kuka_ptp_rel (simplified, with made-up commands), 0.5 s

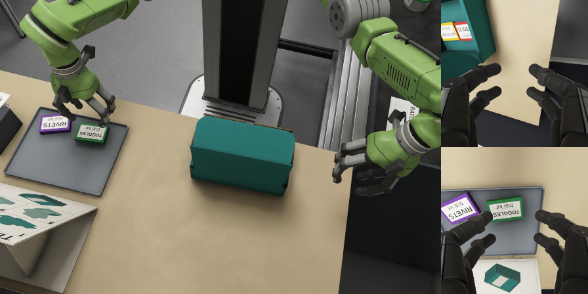R joints 6 -15 75 56 61 -147 -38, 505 -234 102, 6 2 -100, -3 100 1, 56, tips 18 -36 147, 18 36 147, -18 36 147, -18 -36 147. L joints 32 3 77 32 85 -149 -55, 524 363 150, 14 -34 -93, 8 94 -33, 36, tips 19 26 146, 18 -26 147, -18 -27 147, -18 26 147. Torso joints 703. Base. Camera 886 173 841, -45 -11 -88, -27 96 2

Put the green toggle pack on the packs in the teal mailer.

R: PTP_REL {A1 1.83, A2 2.49, A3 -7.29, A4 3.04, A5 -3.37, A6 4.23, A7 -10.47}
R: GRIP(55.8)
L: PTP_REL {A1 0.02, A2 -0.06, A3 0.05, A4 0.02, A5 0.02, A6 -0.02, A7 0.00}
L: GRIP(35.9)
